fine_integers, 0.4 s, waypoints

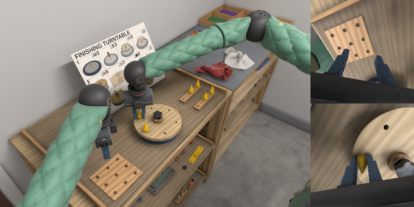R 748 199 76, 0 -1 -100, -50 -87 1, 21. L 643 402 133, 0 1 -100, 93 -36 0, 55. Camera 162 564 761, 59 -45 -67, -61 -80 0
74769,19879,7632,30293,-8047,-43,2059,64268,40217,13325,-25817,-17774,-30,5515

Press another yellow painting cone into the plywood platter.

74782,19810,7554,30359,-8066,-3,3559,64287,40222,13324,-25821,-17769,-25,5515
